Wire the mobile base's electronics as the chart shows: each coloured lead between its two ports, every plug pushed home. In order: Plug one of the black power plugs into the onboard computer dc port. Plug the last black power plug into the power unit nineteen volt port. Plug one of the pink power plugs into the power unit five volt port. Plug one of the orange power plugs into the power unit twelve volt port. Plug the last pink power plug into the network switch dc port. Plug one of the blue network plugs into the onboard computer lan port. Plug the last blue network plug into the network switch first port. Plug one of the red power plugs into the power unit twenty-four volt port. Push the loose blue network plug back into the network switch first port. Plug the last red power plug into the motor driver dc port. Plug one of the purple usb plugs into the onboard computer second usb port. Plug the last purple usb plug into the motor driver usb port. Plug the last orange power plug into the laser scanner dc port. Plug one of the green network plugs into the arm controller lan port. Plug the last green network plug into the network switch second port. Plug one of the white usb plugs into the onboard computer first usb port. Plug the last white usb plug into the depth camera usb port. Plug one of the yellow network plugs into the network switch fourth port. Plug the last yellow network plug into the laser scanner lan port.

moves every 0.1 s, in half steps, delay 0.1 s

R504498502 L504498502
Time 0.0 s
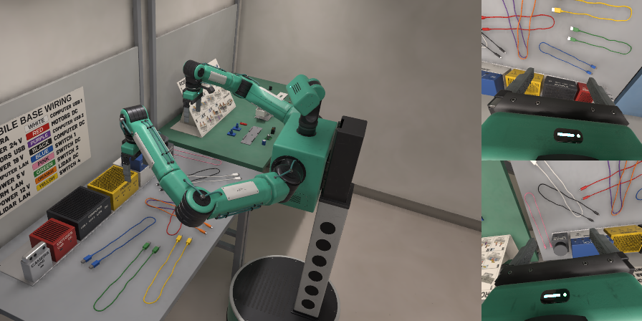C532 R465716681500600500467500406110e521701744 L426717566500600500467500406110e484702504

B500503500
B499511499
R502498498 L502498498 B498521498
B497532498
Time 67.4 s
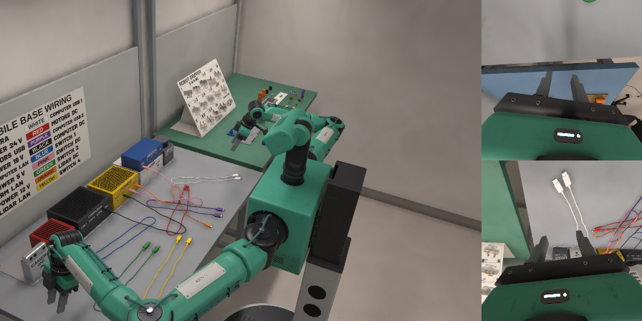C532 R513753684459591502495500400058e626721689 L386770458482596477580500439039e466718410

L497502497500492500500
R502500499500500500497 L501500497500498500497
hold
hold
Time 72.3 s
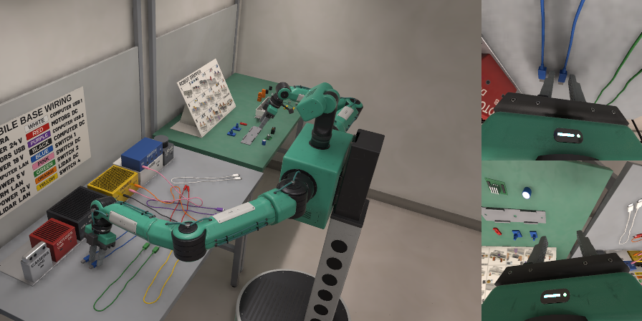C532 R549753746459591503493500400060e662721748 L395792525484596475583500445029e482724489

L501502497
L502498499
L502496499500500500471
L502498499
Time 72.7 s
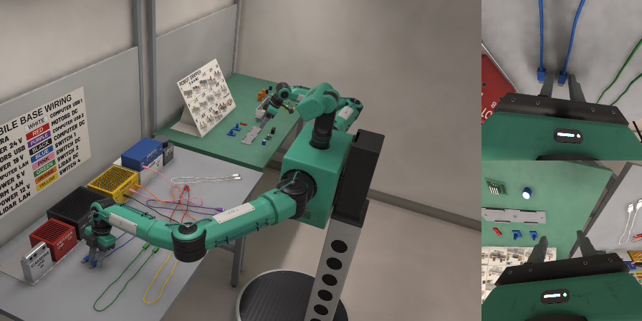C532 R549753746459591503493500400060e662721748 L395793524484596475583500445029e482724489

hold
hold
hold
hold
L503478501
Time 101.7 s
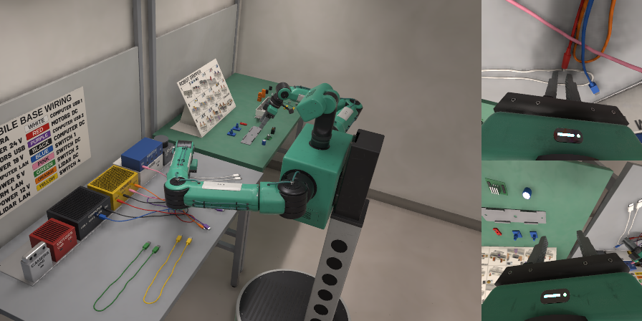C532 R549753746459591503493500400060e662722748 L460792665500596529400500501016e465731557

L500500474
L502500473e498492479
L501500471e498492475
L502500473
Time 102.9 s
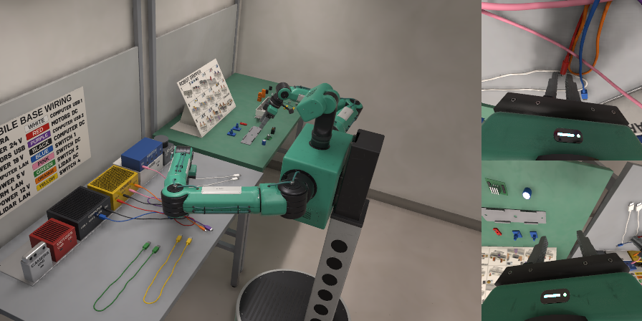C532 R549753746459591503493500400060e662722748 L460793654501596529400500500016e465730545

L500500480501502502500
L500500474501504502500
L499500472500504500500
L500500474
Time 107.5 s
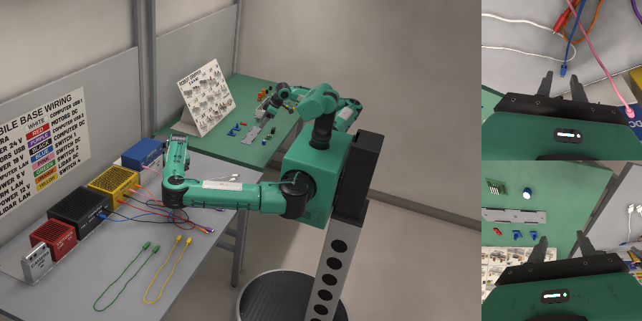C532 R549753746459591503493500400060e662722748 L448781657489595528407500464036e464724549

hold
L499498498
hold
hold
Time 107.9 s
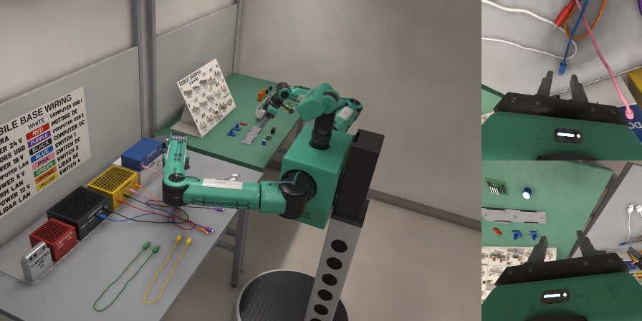C532 R549753746459591503493500400060e662722748 L447781658488596527409500460036e464723551

L499514503500500500496
L496532506500502500493
L495544509
L495542509
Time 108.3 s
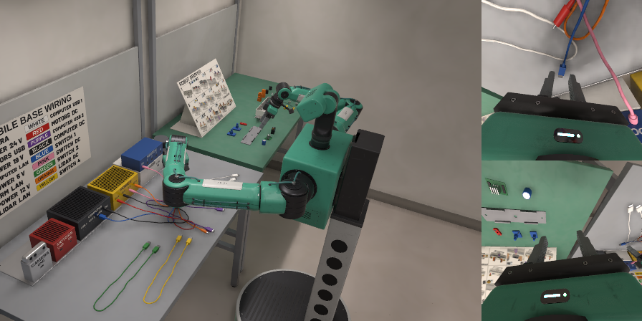C532 R549753746459591503493500400060e662722748 L446785659489596527408500460029e465725552

L497534508
L498522505
L500512500
hold
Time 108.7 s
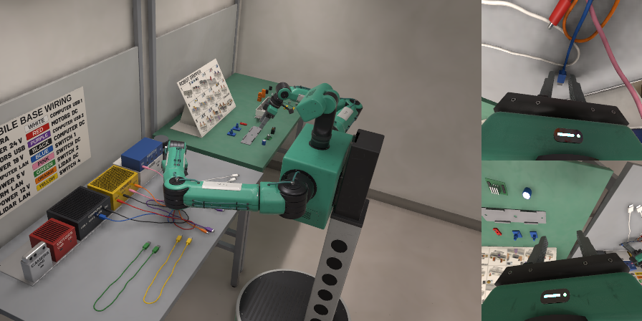C532 R549753746459591503493500400060e662722748 L445792661489596527408500461029e465729554

hold
L501498497501500502471
hold
L501498497500500500500
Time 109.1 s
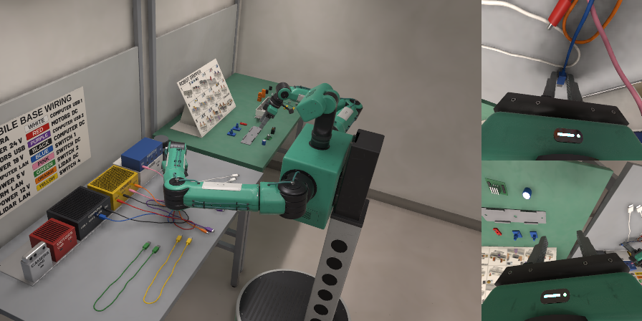C532 R549753746459591503493500400060e662722748 L445793661488595527408500461014e465730554

hold
hold
hold
L499474498500498500500
L498448496500492500500e498472501
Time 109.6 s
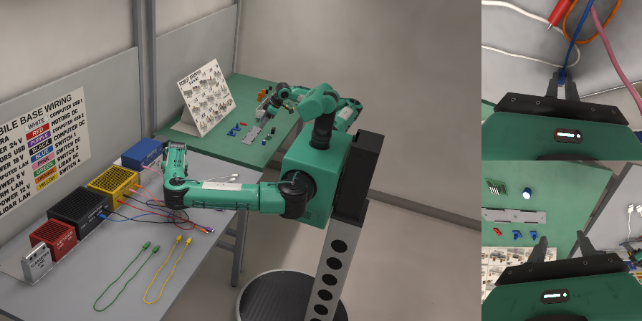C532 R549753746459591503493500400060e662722748 L445793661488596527408500460014e465730554

L494426492503474501500e496456502
L487420486503454501500e497450499
L479418476503440501500
L474420470503436501500
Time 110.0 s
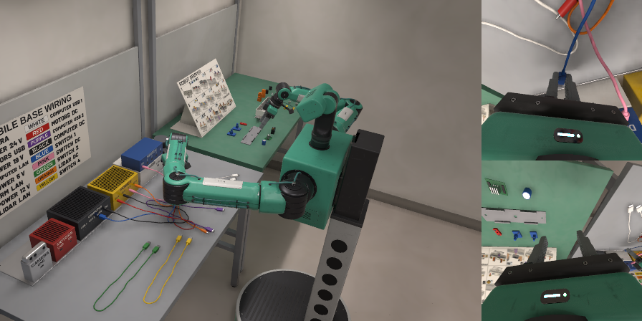C532 R549753746459591503493500400060e662722748 L444780660483595525417500444014e464722553

L469430463501436502500
L463442464501442502500
L455470476501456502500
L451498493500472500500
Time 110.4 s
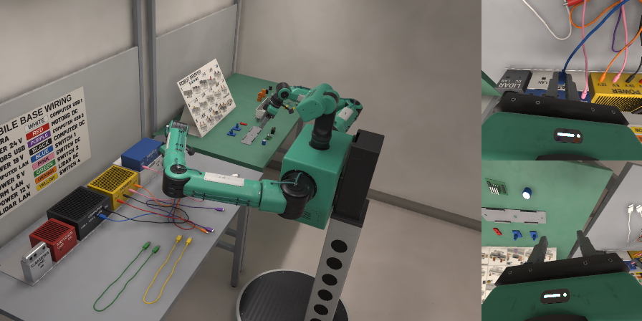C532 R549753746459591503493500400060e662722748 L437765653472595516449500414014e465713552

L456514504e502502525
L466518508500496500500
L482510503501500502500
hold
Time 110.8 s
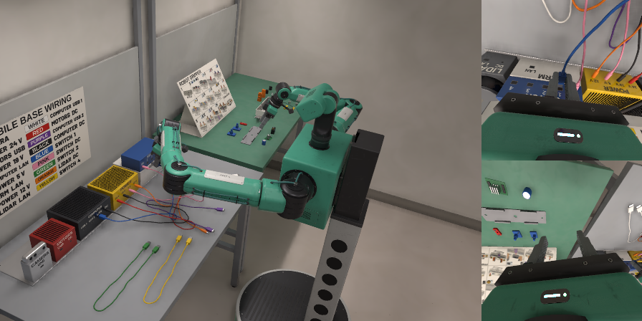C532 R549753746459591503493500400060e662722748 L428767654471595512461500408014e465713555

hold
hold
L491500499
L481500502501500502500
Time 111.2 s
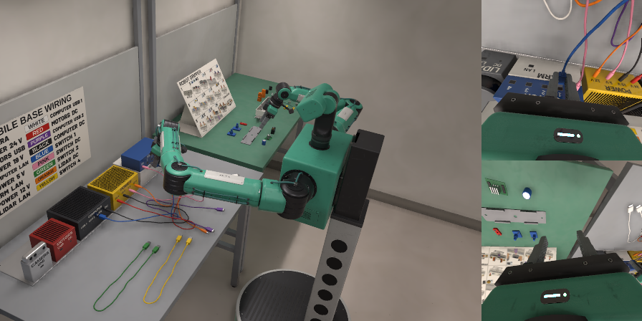C532 R549753746459591503493500400060e662722748 L427767654470595513461500408014e465714556

L480500504
L485498505
L485498505
L481498506
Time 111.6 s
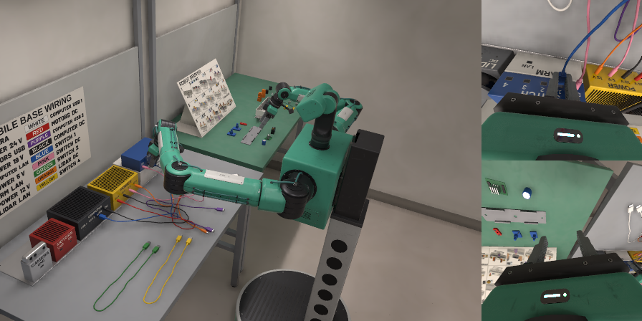C532 R549753746459591503493500400060e662722748 L423768655470595513461500408014e465714558

L480498509503500503500
L479498507
L483498505
hold
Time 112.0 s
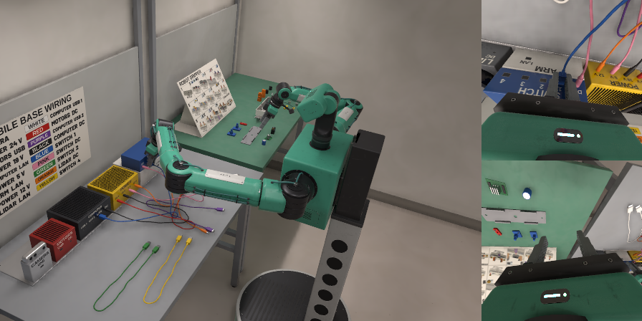C532 R549753746459591503493500400060e662722748 L421768656470595513461500408014e465715560

hold
L496498500502500504500
L503498497
L503498497501502502500
hold
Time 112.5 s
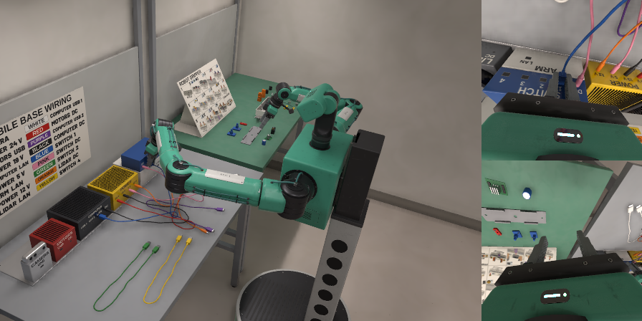C532 R549753746459591503493500400060e662722748 L421768656470594513461500408014e465715560

hold
L504498498
L504498498500500500514
L504498498500500500503
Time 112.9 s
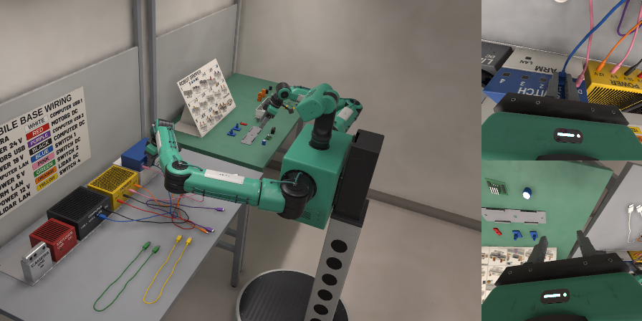C532 R549753746459591503493500400060e662722748 L421768656470594513461500408014e465715559

L503496497502500499496
L502494495
L502490495
L510474493
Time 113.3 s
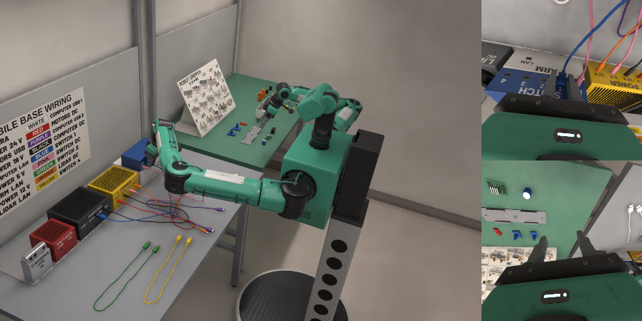C532 R549753746459591503493500400060e662722748 L421768655470594513461501408022e465715559

L522460490500502500500
L540458481500508500500e499472477
L552468475499518498504e498480464
L562488471496534495500e497496458
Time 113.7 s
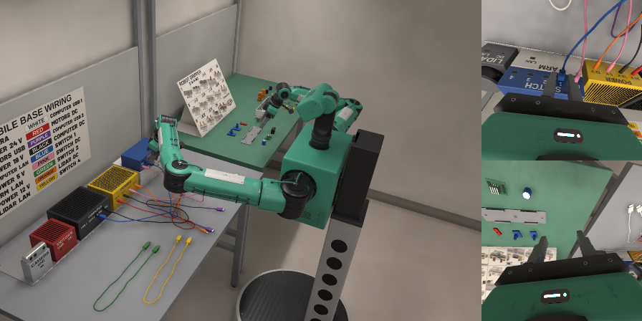C532 R549753746459591503493500400060e662722748 L426761654470595514458500409022e465711555

L565510470494552492504e496512456
L567520469494562492500
L571522467492566492500
L571526467491566493500
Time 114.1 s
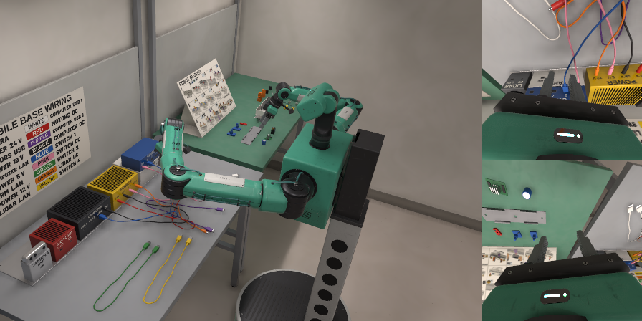C532 R549753746459591503493500400060e662721748 L439762648480596519431500428030e464712545

L567532469489566494503
L556542474489566494500e500520485
L545552478489566496500e499524494
L537556480490562498500e499528498
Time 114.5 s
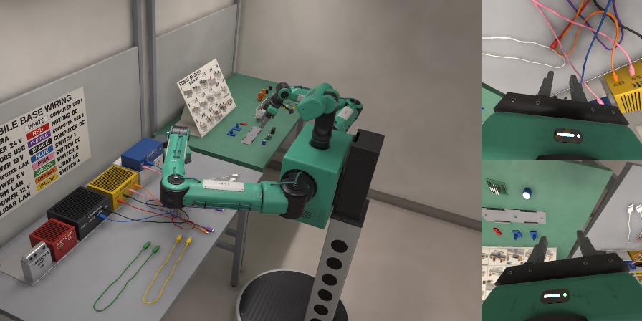C532 R549753746459591503493500400060e662721748 L452769642493598518405499468033e464716539

L531554482490554498500e499522503
L522538486493540499500e500514504
L514524492496526500500e500512504
L507510495498512501500e500506504
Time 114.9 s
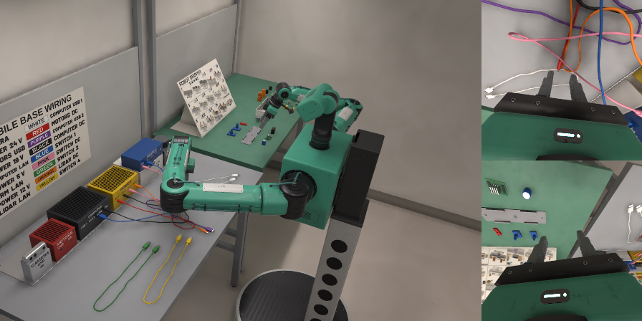C532 R549753746459591503493500400060e662722748 L459780639501599513400500507033e464721539

Le500504504
Re498492501
L501498497
hold
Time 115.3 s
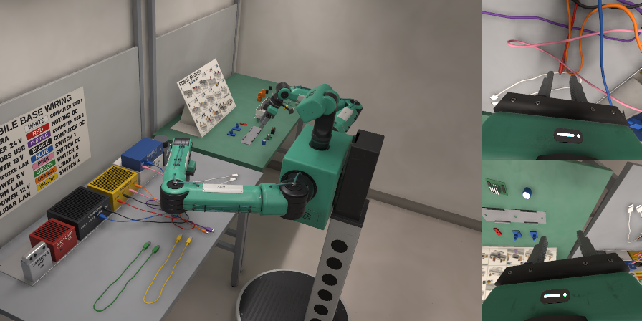C532 R549753746459591503493500400060e662722748 L459781639501599512401500512033e464721539

hold
hold
L502514499500502500489
L503532501500502500482
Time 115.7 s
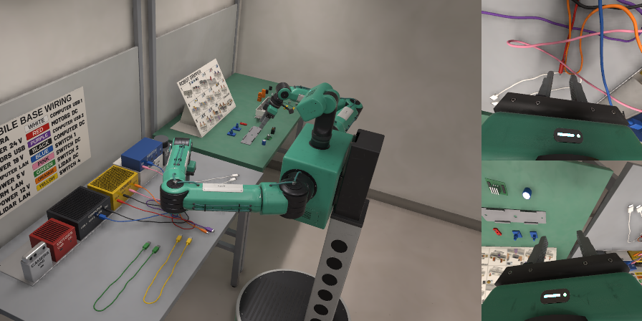C532 R549753746459591503493500400060e662721748 L459781639501599512401500512033e464721539

L503542503500502500500
L502540504
L501534502
L503524501
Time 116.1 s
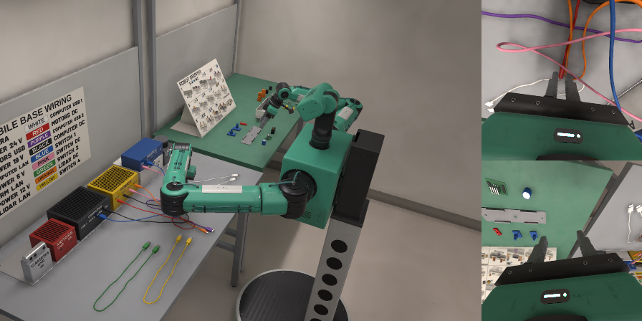C532 R549753746459591503493500400060e662721748 L460789640502599512401500514015e464725541

L502512499
hold
hold
L501500497500500500485
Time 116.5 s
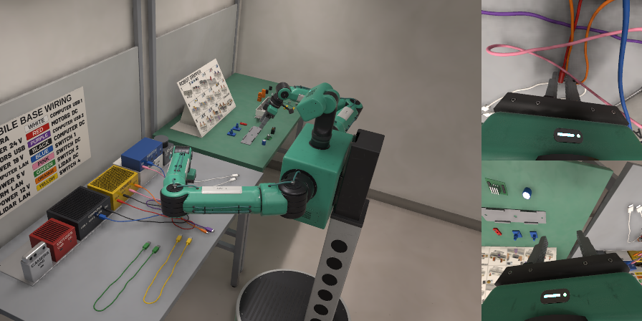C532 R549753746459591503493500400060e662721748 L460792640501599512401500514015e465727541

hold
hold
hold
hold
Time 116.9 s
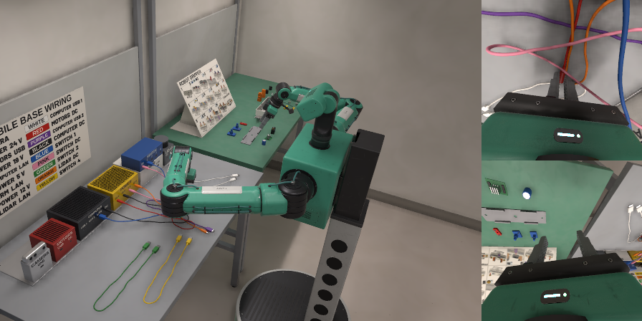C532 R549753746459591503493500400060e662721748 L460792640501599512401500514010e465727541

hold
L501478502
L505460511500498500500
L510454539500490500500
L515460565500484500500
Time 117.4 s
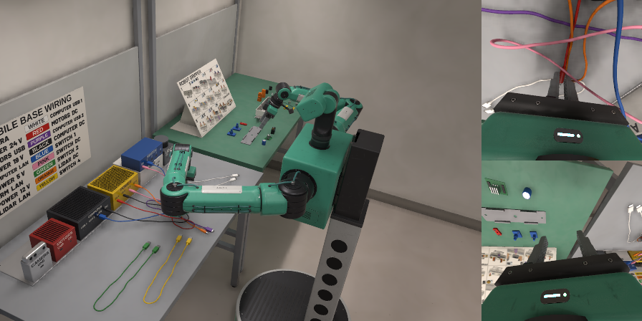C532 R549753746459591503493500400060e662721748 L460788641501599512401500513010e464725542

L512454573500478500500
L503444558501474502500
L487424521503472501500e502456525
L474408485502474499500
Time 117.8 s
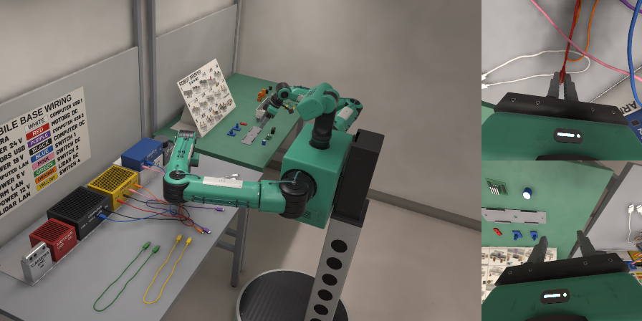C532 R549753746459591503493500400060e662721748 L462779655500599512400500498010e465721555

L462404458502474499500
L459416441500476500500
L455434426500476500500
L449454413500476500500e502480429
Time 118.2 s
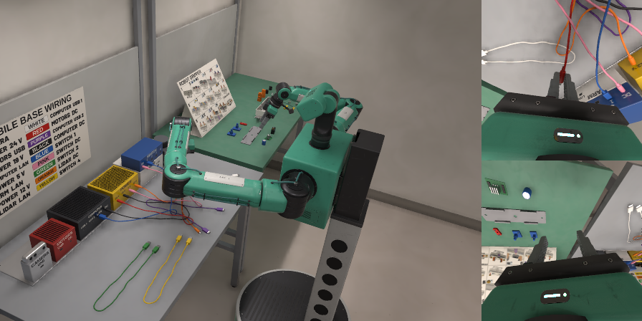C532 R549753746459591503493500400060e662721748 L455760648497599512402500479010e465712549

L445476404500476500500e504488424
L446492401500478500500e507498421
L447504398500480500500e510506422
L447508399500480500500e513508420
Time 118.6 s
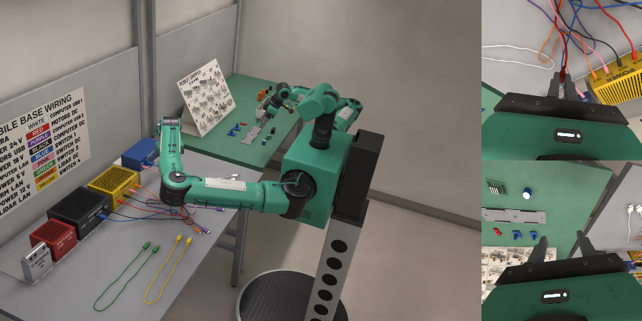C532 R549753746459591503493500400060e662721748 L444755630495599512407500463010e466709532

L449508398500480500500
L450506400500480500500
L449508398500480500500
L447508397498480501500e521506438
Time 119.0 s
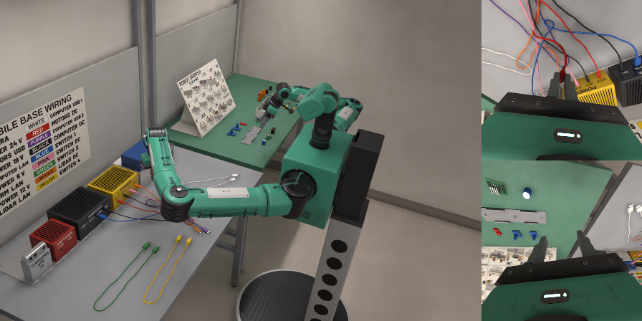C532 R549753746459591503493500400060e663721748 L433756609494599512414500450010e469711515

L449508396498480501500e523502442
L449508398500480500500e523506447
L448508400500480500500e521506454
L448508400500480500500
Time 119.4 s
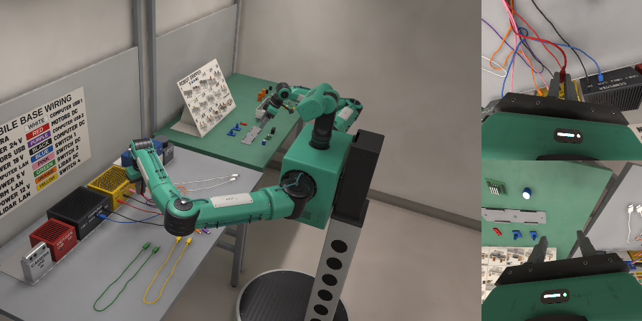C532 R549753746459591503493500400060e662722748 L422758587492599510422500438010e474713502

L448506400498480501500
L450506400498480501500
L450508400500480500500
L450508400500480500500e517506473
